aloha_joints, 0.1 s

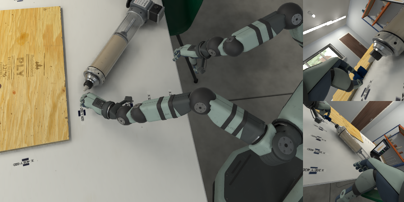R joints 138 -10 62 81 62 -16 2, 523 75 136, 0 0 -100, 100 0 0, 81, tips 13 -10 103, 18 89 104, 3 89 105, -11 90 102. L joints 113 7 -30 63 -18 27 17, 752 402 51, 60 6 -80, -78 -16 -60, 8, tips 13 -24 105, 13 -52 105, 6 -37 54, -8 -35 48. Torso joints 505. Camera 38 1114 1679, 27 -45 -85, -81 -58 5
[1.969, 0.122, -0.531, 1.107, -0.311, 0.471, 0.296, 0.10, 0.013, -0.024, 0.105, 0.013, -0.052, 0.105, 0.006, -0.037, 0.054, -0.008, -0.035, 0.048, 2.415, -0.175, 1.084, 1.410, 1.083, -0.271, 0.034, 1.00, 0.013, -0.010, 0.103, 0.018, 0.089, 0.104, 0.003, 0.089, 0.105, -0.011, 0.090, 0.102, 0.505]

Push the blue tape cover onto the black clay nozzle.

[1.887, 0.134, -0.517, 0.964, -0.259, 0.469, 0.296, 0.00, 0.013, -0.031, 0.103, 0.014, -0.046, 0.103, 0.005, -0.037, 0.055, -0.008, -0.035, 0.049, 2.416, -0.175, 1.084, 1.410, 1.083, -0.272, 0.034, 1.00, 0.013, -0.010, 0.103, 0.018, 0.089, 0.104, 0.003, 0.089, 0.105, -0.011, 0.090, 0.102, 0.505]
